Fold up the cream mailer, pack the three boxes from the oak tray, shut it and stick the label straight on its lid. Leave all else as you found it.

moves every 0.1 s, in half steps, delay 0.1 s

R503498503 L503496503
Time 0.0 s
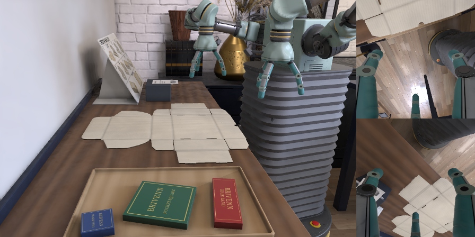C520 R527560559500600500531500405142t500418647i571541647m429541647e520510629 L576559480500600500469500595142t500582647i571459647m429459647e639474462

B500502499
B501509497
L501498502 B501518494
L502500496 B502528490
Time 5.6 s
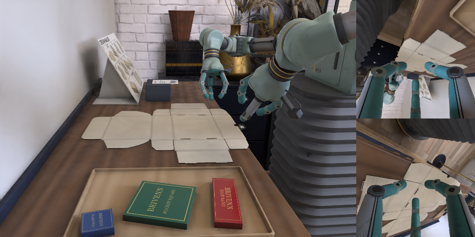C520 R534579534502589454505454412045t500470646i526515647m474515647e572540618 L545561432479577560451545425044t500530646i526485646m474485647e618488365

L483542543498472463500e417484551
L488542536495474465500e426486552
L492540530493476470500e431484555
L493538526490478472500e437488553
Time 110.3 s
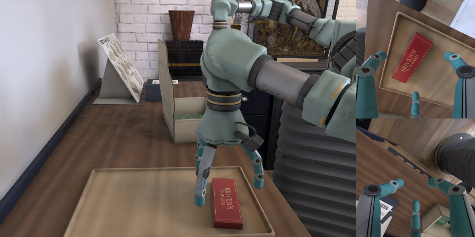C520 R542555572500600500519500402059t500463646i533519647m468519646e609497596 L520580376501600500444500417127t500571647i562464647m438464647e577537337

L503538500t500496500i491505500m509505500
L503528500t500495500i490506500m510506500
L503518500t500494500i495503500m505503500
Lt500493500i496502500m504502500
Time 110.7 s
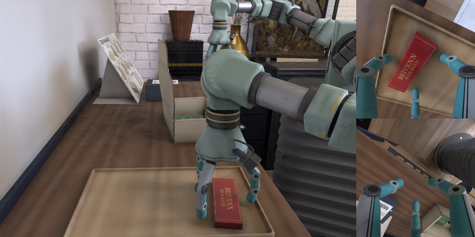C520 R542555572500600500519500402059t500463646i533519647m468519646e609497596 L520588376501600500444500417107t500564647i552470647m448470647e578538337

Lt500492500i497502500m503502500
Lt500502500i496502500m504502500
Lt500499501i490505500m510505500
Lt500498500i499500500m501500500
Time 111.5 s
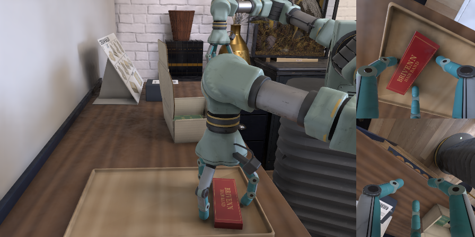C520 R542555572500600500519500402059t500463646i533519647m468519646e609497596 L520589376500600500444500417091t500555647i546474647m454473647e578538337

hold
L504496502t500496500i496502500m503502500
L507496502t500488500i490506500m510506500
Li490506500m510506500
L507498499t500488500i490506500m510506500
Lt500499500i498501500m501501500
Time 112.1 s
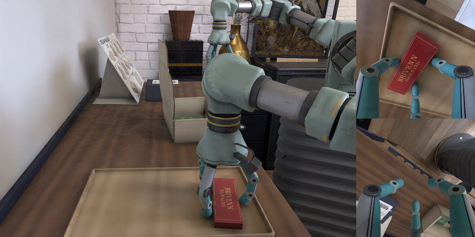C520 R542555572500600500519500402059t500463646i533519647m468519646e609497596 L521589376500600500444500417074t500545647i539477647m461477647e579539337

Lt500496499i494503499m505503499
L504496502t500493498i490506498m509505498
Lt500491498i488507497m512506497
L504488502m509504498
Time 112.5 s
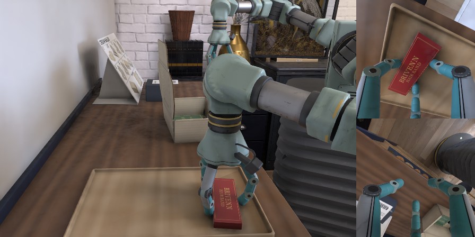C520 R542555572500600500519500402059t500463646i533519647m468519646e609497596 L521589376500600500444500417066t500541646i536479647m465481646e579539337

L503478500t500491498i485509496m510502498
L503456500i486508497m509502499
L502436506t500493499
L506426532500498500500m509502498e468478508
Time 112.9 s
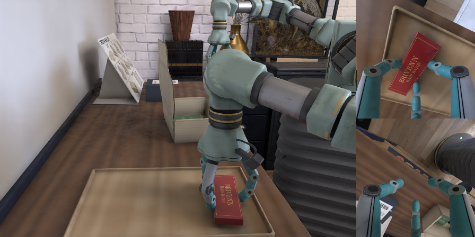C520 R542555572500600500519500402059t500463646i533519647m468519646e609497596 L521586376500600500444500417059t500536646i536479647m469485645e579538337

L507424562500496500500
L511428585500494500500i487509497
L513430593500494500500
L514452608500492500500
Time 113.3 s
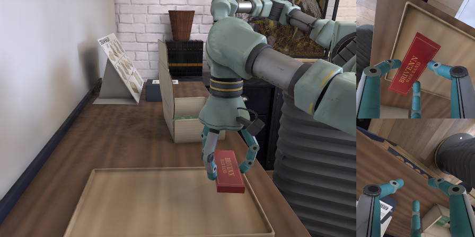C520 R542555572500600500518500402059t500463646i533519647m468519646e609498596 L522573385500600500445500416058t500536646i536478647m469486645e572533339

L516476622500492500500
L518492634500492500500m508500499
L520498640502492499500e408424571
L519498641503490500500e407426585
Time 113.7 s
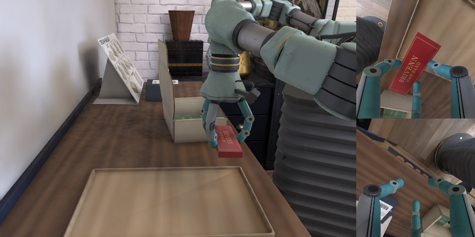C520 R542555572500600500519500402059t500463646i533519647m468519646e609498596 L524567406500600499449499414058t500536646i536479647m469486645e558521346

L516498641503490500500
L502500636503490500500
L484500633502492499500i486509497m509499498
L471500631503492500500
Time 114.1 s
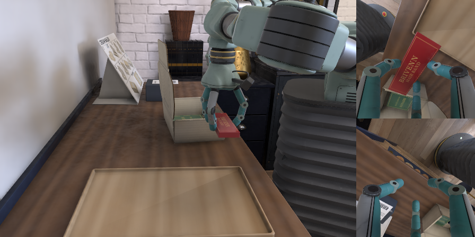C520 R542555572500600500519500402059t500463646i533519647m468519646e609497596 L526567431500600499455499411058t500536646i536478647m469486646e541509363

L467500632503492500500
L468500631503492500500
L468500631503492500500
L467500629503492500500
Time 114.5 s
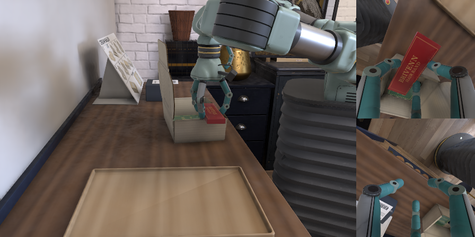C520 R542555572500600500519500402059t500463646i533519647m468519646e609497596 L520568454500600499459499409058t500535646i537478647m470485646e527504385

L467500629501492502500e467492632
L467500629501492502500
L471498621501492502500
L480498582
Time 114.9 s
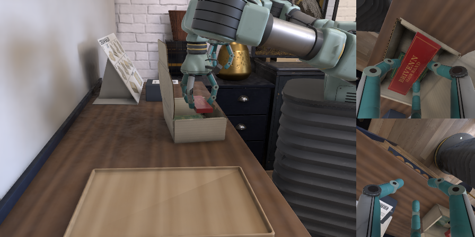C520 R542555572500600500519500402059t500463646i533519647m468519646e609497596 L513568478500600499464500407058t500535646i537478647m470485646e520503408

hold
L499498506
L502496496
hold
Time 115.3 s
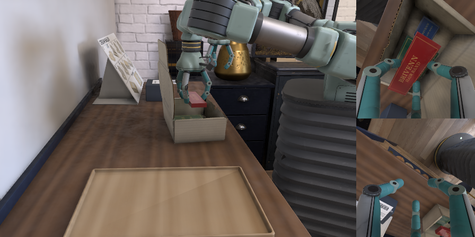C520 R542556573500600500519500402059t500463646i533519647m468519646e609497596 L510568489500600500466500406058t500535646i537478647m470485646e519503419

hold
Lt500495499m509498498
L502498499
L500498497
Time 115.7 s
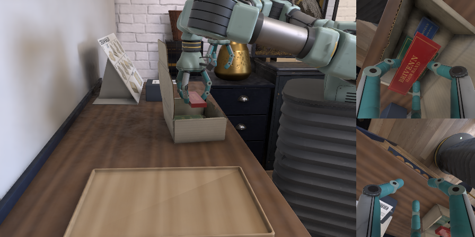C520 R542555572500600500519500402059t500463646i533519647m468519646e609497596 L510568489500600500466500406058t500535646i537478647m470485645e519503419

hold
hold
hold
L502534496
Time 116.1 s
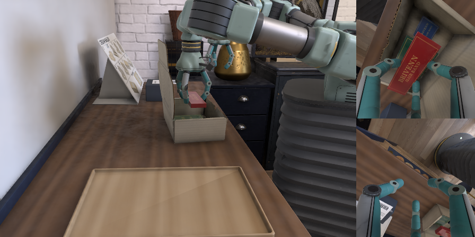C520 R542555572500600500519500402059t500463646i533519647m468519646e609497596 L510568488500600500466500406058t500535646i537478647m471484645e519503419

L502566493
L502580493
L502564496
L502546499t500496499i484508496m507499499
